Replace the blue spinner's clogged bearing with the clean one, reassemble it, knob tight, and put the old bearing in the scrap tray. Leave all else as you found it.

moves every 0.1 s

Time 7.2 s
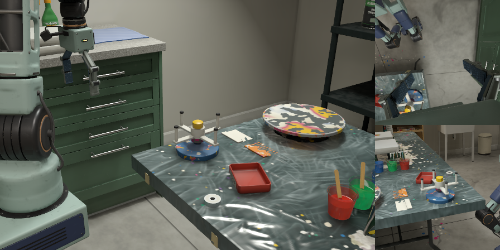C524 R421599536500600500432500573138e421497454

R500500500500500500460
R508500500500504500460
R520501499500509500460
R534502499500512500460
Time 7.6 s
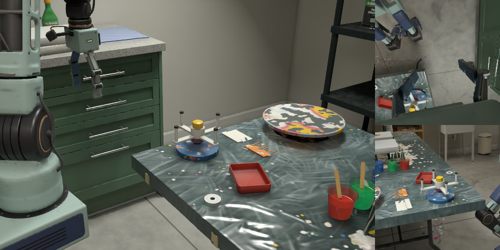C524 R427599536500600500439500579112e421497454

R546503499500513500460
R553504499500514500460
R555504498500514500460
R555504497500513500500
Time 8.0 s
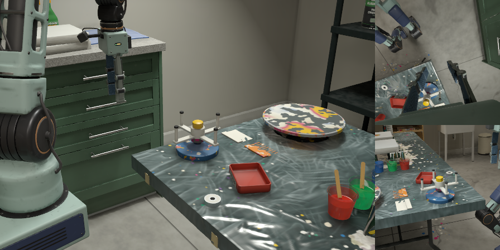C524 R450600535499600500456500590054e426498456

R555503498500513499500
R555504498500514499500
R554504498500514499500
R554504497500513500500
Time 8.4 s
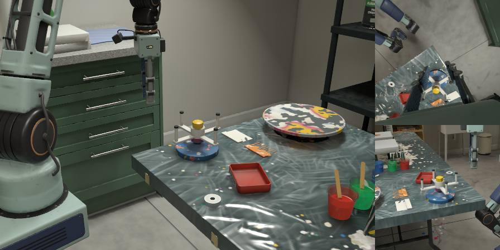C524 R474602535499600500476500597050e433501462

R555505497501513500500
R555506498501513499500
R553507498500513499500
R549511498500514499500
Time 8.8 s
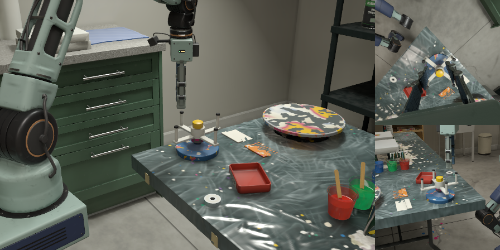C524 R498605534499600500496500600050e443507469

R541515499500513499500
R526516500500513499500
R512517500501514499500
R503512500501510499500
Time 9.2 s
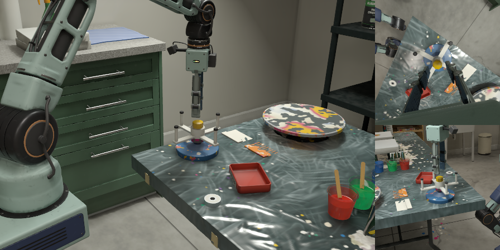C524 R508612534499600500516500599050e449513475

hold
hold
hold
R500500500500501500500
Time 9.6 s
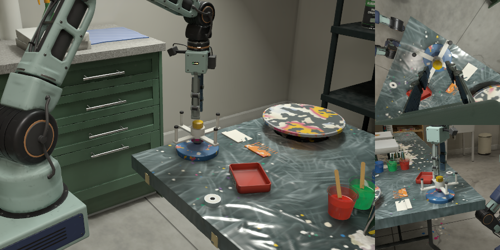C524 R508613534500600501518499598050e449513475

R500505500500507500500
R501509500500512500500
R501512500500514500500
R501514500500515500500
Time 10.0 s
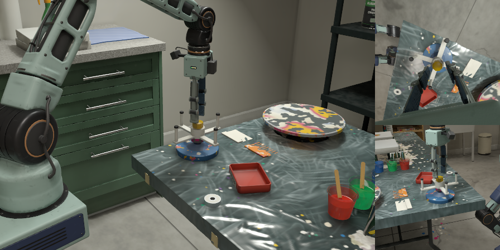C524 R509617534500600501535500594050e449514477

R500513500500516500500
R500510500500515500500
R500506500500509500500
R500505500
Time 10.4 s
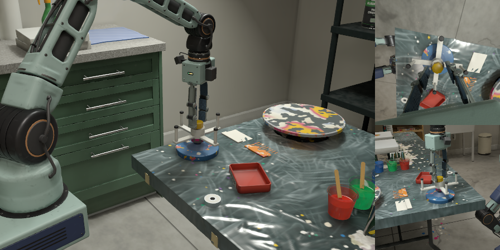C524 R509620534500600500551500586050e449516479

hold
hold
R500500500500500500460
R500500500500500500460
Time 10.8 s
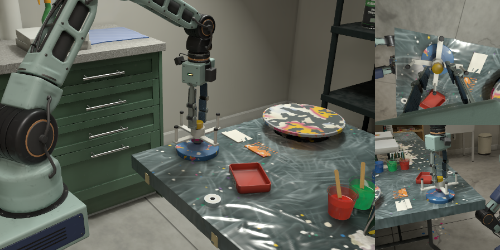C524 R509621534500600501551500586050e449516479

R500500500500500500460
R500500500500500500460
R500500500500500500467
hold
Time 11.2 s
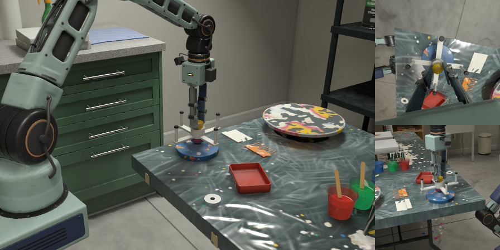C524 R509621534500600501551500586032e449516479

hold
hold
R500500500500477500500
R501500500500453500500
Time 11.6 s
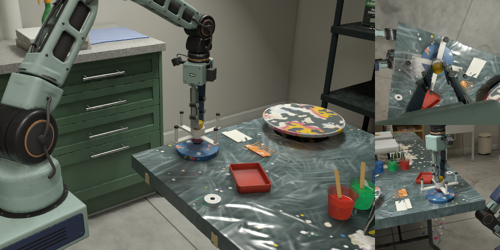C524 R508621534500600500530500596032e450516478

R501500500500444500500
R501500501500444500500
R501500501500445500500
R501500501500446500500
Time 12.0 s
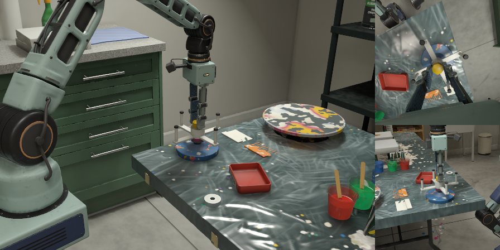C524 R508621533499600500448500585032e454515474

R501500501500446500500
R501500502500446500500
R501500502501444500500
R501500502501444500500
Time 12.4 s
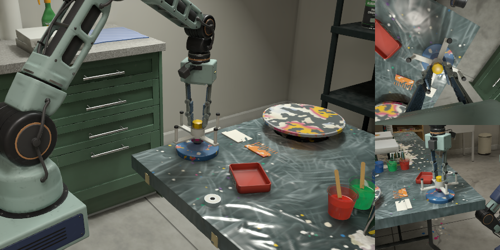C524 R509621533499600499402500519032e459515470

R501500502500445500500
R500500502501445500500
R500500502501445500500
R500500502500446500500
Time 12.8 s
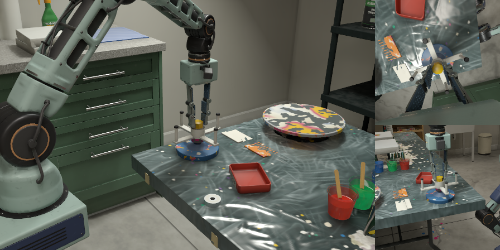C524 R509621533500600499420500440032e463515467

R499500502500445500500
R499500501500444500500
R499500501500446501500
R499500501500445501500e509503493
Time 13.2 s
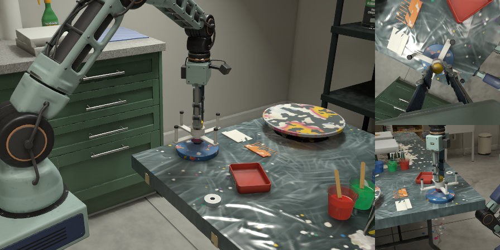C524 R509621533501600500491500400032e468516463

R499500501500444501500
R499500500500448501514
R499500500500469500500
R499500500500489500500
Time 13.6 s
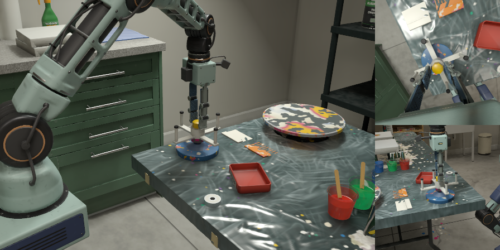C524 R509621533501600500549500413046e472517461

hold
R500501499500503501500
R500500499500516500500
R501500500500531500500
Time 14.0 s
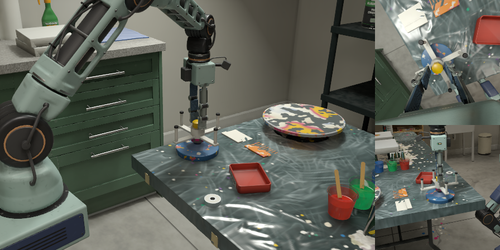C524 R509621533501600500535500406046e471517461

R500500501500543500500
R500500501500552500500
R500500500500555500500
R500500500500555500500
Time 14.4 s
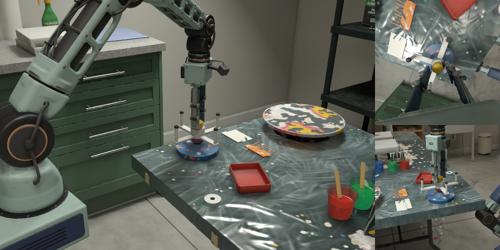C524 R509621533500600500459500409046e467516464

R500500500500555500500
R500499500500555500500
R500500500500555500500
R500500500500555500500
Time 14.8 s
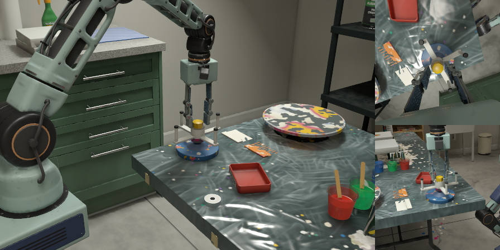C524 R509621533500600500405500469046e462515468

R500500500500555500500
R500500500500555500500
R500500500500555500500
R500500500500555500500
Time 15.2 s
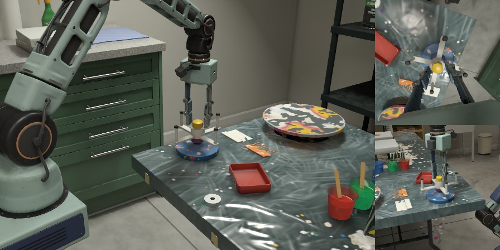C524 R509621533500600500414500550046e458515471

R500500500500555500500
R500500500500555500500
R500500500500555500500
R500500500500554500500
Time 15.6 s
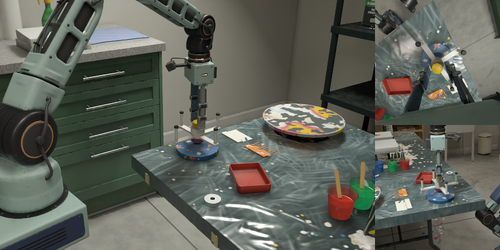C524 R509621534500600500480500598046e453515475

R500500500500555500500
R500500500500554500500
R500500500500556500500
R500501500500554500500
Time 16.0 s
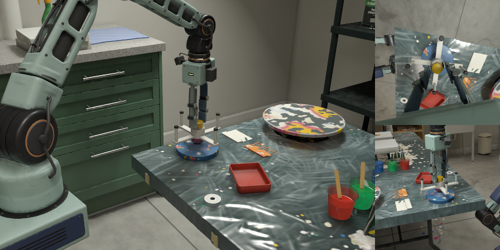C524 R509621534500600501559500581046e449516479

R500501500500555500500
R500500500500556500500
R500499500500555500500
R500500500500554500500
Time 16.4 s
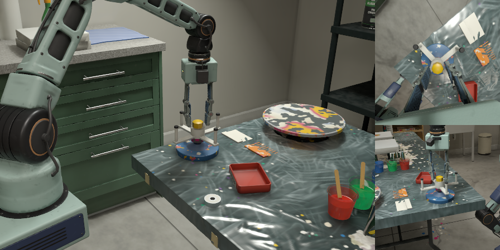C524 R509621534500600501599500510046e445517483

R500501500500547500500
R500500500500537500500
R500499500500521500500e493504507
R500500500
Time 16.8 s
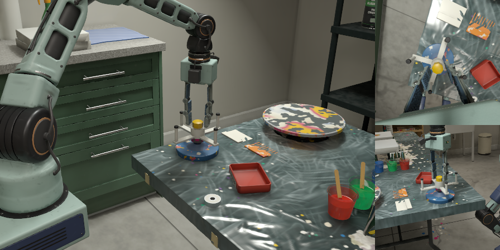C524 R509621534500600501594500465046e441519486

hold
R500500500500500500460
R500500500500500500460
R500500500500500500460
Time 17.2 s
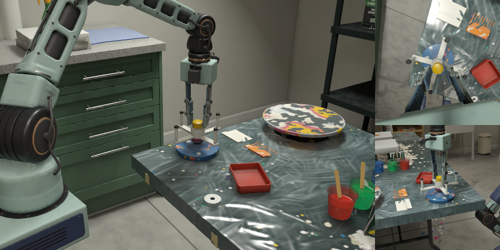C524 R509621534500600501594500465033e441520487

R500500500500500500463
hold
hold
hold
hold
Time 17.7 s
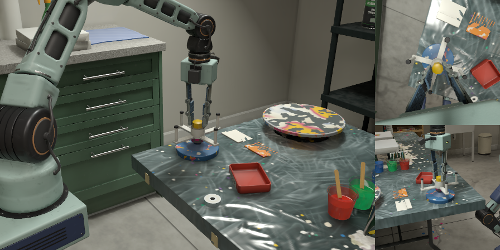C524 R509621534500600501594500465032e441520487

R500500500500483500500
R500500500500466500500
R500500500500456500500
R500500499500449500500
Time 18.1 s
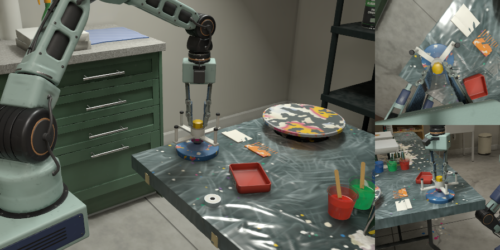C524 R509621534500600501600500508032e444518484

R500500499500446499500
R501500499500445499500
R501500499500445500500
R501500500500445500500
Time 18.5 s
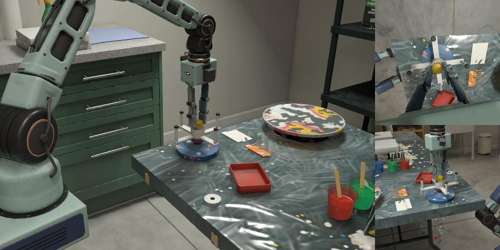C524 R509621534499600500562500579032e448516480

R501500500500445499500
R501500500501446500500
R501500500501444500500
R501500500500444500500
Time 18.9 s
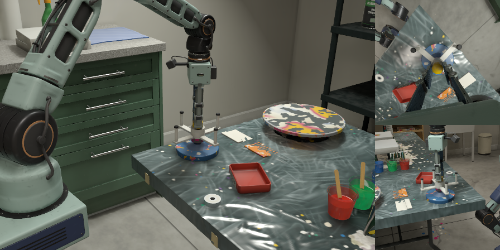C524 R509621533499600500483500598032e452515476

R501500501500445500500
R501500501501446500500
R501500501501445500500
R501500501501444500500
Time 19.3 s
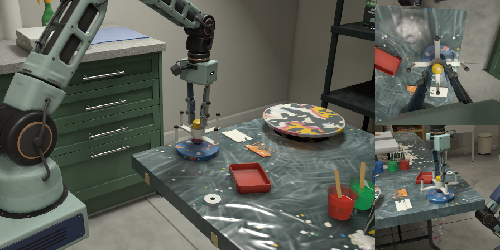C524 R509621533500600499415500553032e457515472

R501500501501445500500
R501500501500445500500
R500500502500445500500
R500500501501446500500
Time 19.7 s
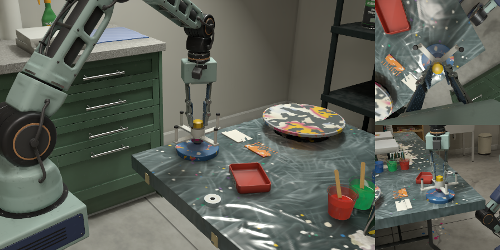C524 R509621533500600499404500473032e461515468

R500500501500445501500
R500500501500445501500
R499500501500444500500
R499500501500445500500
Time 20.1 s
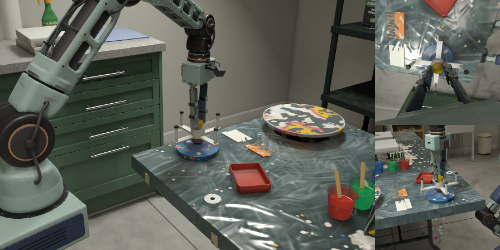C524 R509621533501600500457500410032e466515464

R499500501500446501500
R499500501500446501500
R499500501500452500500
R499500500500461500514
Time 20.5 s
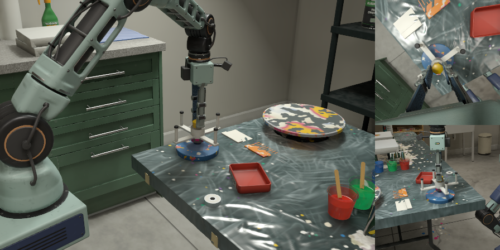C524 R509621533501600500533500406032e471517461

R499500500499477500500
R500500500499493500500
hold
R500500500500503500500
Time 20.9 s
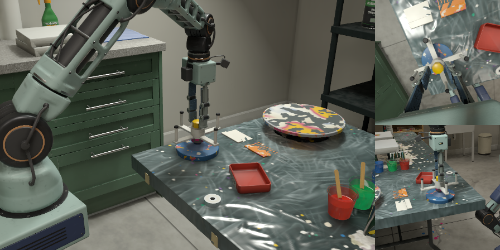C524 R509621534501600500552499414046e472518460

R500500500500516500500
R500500500500531500500
R500500500501543500500
R500500500500551500500
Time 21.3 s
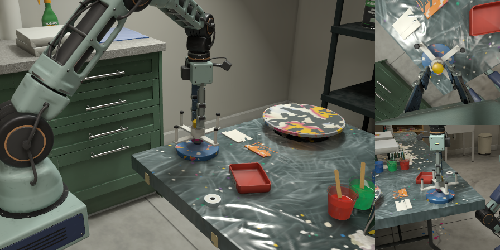C524 R509621534501600500513500401046e470517462

R500499499500555500500
R500499500500555500500
R500500500500556500500
R500501500500555500500
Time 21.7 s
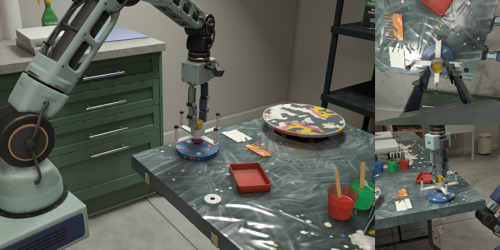C524 R509621533500600500435500424046e465515466

R500500500500555500500
R500499500500555500500
R500500500500554500500
R500500500500554500500
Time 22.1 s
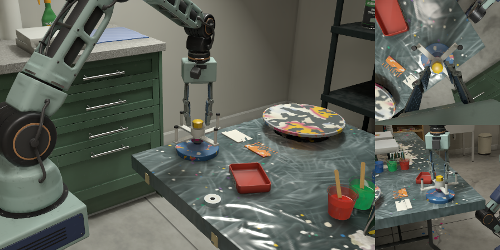C524 R509621533500600500400500498046e460515469

R500501500500555500500
R500500500500555500500
R500500500500555500500
R500500500500556500500
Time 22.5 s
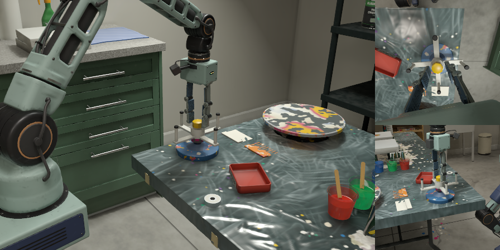C524 R509621533500600500432500573046e456514473

R500501500500554500500
R500500500500554500500
R500500500500556500500
R500500500500555500500e488503511
